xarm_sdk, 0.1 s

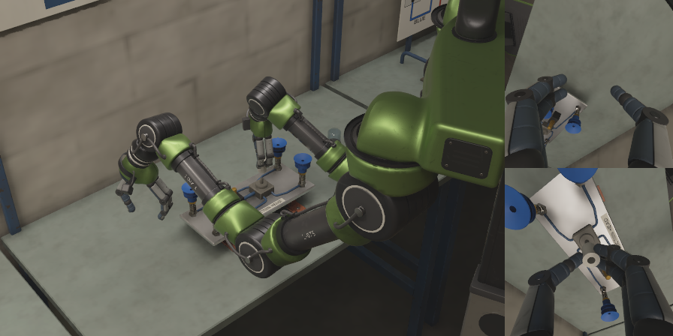R 565 -290 163, -4 4 -100, -67 74 6, 12, tips 0 -15 144, 12 15 146, -12 14 147. L 690 55 206, -7 -1 -100, 98 17 -7, 64, tips 0 41 145, 12 -40 146, -12 -40 146. Base. Camera -142 1070 1284, 38 -70 -60, -89 -46 -2
right.set_servo_cartesian([565.2, -289.9, 163.1, 176.5, -0.2, -137.7])
right.set_gripper_position(81)
right.move_thumb(0.0, -14.7, 144.4)
right.move_index(11.5, 15.2, 146.2)
right.move_middle(-11.5, 13.8, 146.7)
left.set_servo_cartesian([689.7, 54.6, 206.3, -176.1, 0.1, 100.1])
left.set_gripper_position(430)
left.move_thumb(0.0, 41.2, 145.4)
left.move_index(11.5, -39.7, 146.2)
left.move_middle(-11.5, -39.7, 146.3)
base.move(0.0, 0.0, 0.0)

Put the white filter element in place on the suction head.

right.set_servo_cartesian([567.5, -290.6, 162.5, 176.7, 0.0, -137.7])
right.set_gripper_position(3)
right.move_thumb(0.0, -1.2, 138.6)
right.move_index(11.5, 4.8, 142.7)
right.move_middle(-11.5, 0.9, 141.9)
left.set_servo_cartesian([689.6, 54.8, 206.4, -176.1, 0.1, 100.1])
left.set_gripper_position(433)
left.move_thumb(0.0, 41.3, 145.4)
left.move_index(11.5, -40.1, 146.2)
left.move_middle(-11.5, -39.8, 146.3)
base.move(0.1, 0.1, 0.0)
